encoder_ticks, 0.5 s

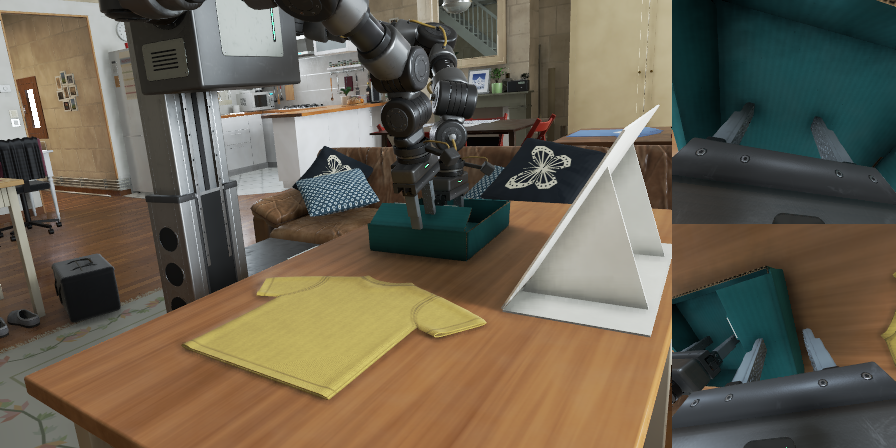R joints 86 3 -126 85 -39 0 -2, 503 -10 87, 2 24 -97, -9 -97 -24, 52. L joints 72 19 -113 80 -59 -12 -34, 499 177 15, 1 0 -100, -9 -100 0, 80. Torso joints 835. Base. Camera 862 -961 338, -49 84 -24, 87 49 -8
3027,2088,610,3014,1600,2047,2023,52,2864,2265,767,2958,1379,1908,1657,80,835,0,0,2048

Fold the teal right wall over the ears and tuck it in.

2989,2134,647,3023,1631,2022,1965,47,2851,2259,760,2934,1392,1911,1642,80,834,0,0,2048
